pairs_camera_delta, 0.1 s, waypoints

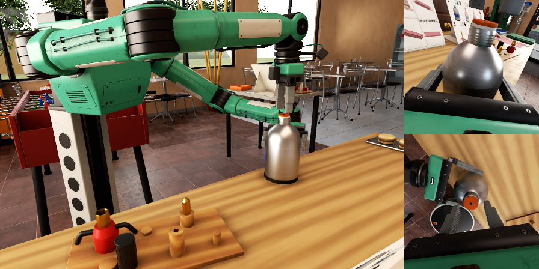R 233 -78 737, 3 96 29, 13 29 -95, 48. L 239 29 769, -39 42 -82, -92 -9 39, 99. Camera 370, -4 -95 -29

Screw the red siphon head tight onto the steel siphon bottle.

R: position x=-49 y=-9 z=-37 rotation rx=+0.5 ry=+0.2 rz=-0.7 | L: position x=+0 y=+0 z=+0 rotation rx=+0.0 ry=+0.5 rz=-0.4 grip=-10
